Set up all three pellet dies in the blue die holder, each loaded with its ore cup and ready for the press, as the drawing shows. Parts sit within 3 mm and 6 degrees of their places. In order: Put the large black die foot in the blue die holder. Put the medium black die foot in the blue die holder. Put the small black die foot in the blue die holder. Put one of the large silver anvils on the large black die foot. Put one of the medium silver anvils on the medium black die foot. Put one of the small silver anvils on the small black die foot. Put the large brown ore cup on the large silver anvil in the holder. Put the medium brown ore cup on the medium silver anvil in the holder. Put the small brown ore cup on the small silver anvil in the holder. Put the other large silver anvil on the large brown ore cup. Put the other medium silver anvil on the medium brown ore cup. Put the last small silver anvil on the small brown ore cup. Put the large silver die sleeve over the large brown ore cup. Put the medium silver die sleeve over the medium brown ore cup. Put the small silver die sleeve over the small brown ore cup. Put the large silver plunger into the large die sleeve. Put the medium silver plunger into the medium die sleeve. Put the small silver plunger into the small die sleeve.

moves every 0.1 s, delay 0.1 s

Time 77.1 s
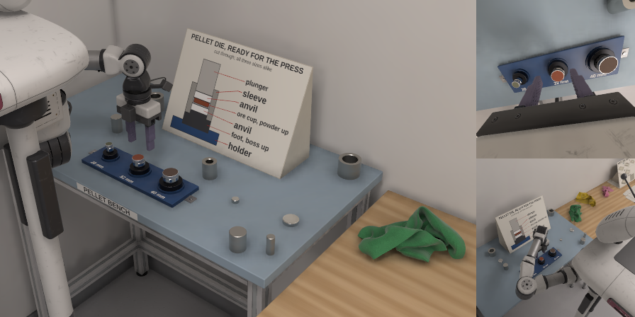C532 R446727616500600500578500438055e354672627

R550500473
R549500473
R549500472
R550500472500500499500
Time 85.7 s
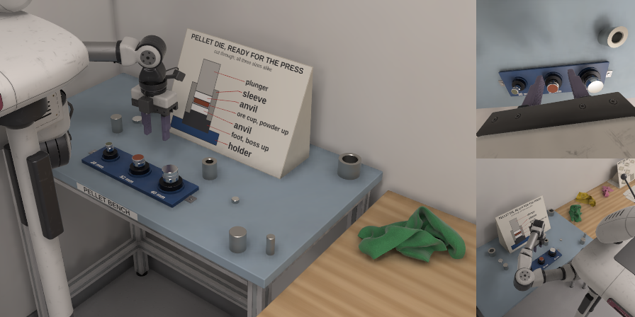C532 R445724635500600500588500452047e355670628

R481500551500493500500
R481500551501492500500
R481500552501492501500
R480501551501493501500
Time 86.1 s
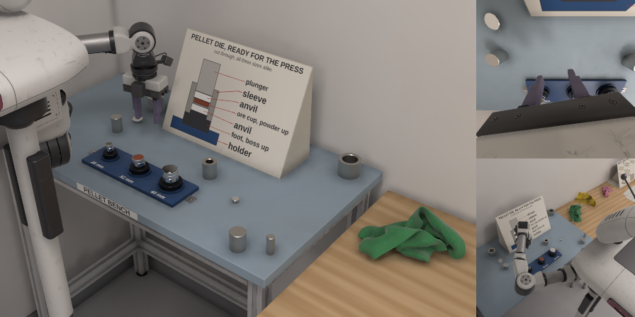C532 R438724654501600500592499460047e352671626

R481502551501493500500e504505503
R481503551500493500500e507507505
R481507550500493500500
R483512546501494500500
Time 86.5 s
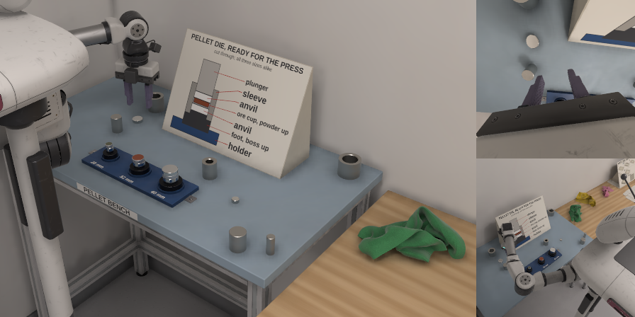C532 R430725676500600499595499470047e355674628

R488517534501496500500
R494518520501497501500
R498513508
hold
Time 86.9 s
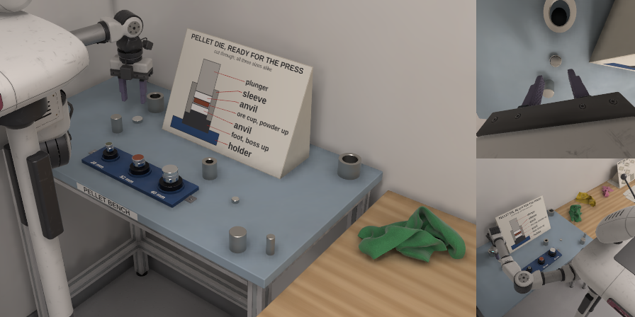C532 R425732688500600499597500476047e358677630

R500500500
hold
hold
hold
R503519502
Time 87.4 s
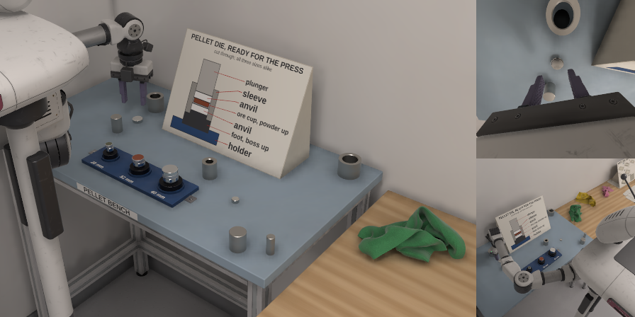C532 R425732688500600500597500476047e358677630

R505536503
R504536502
R502523501
R500513500
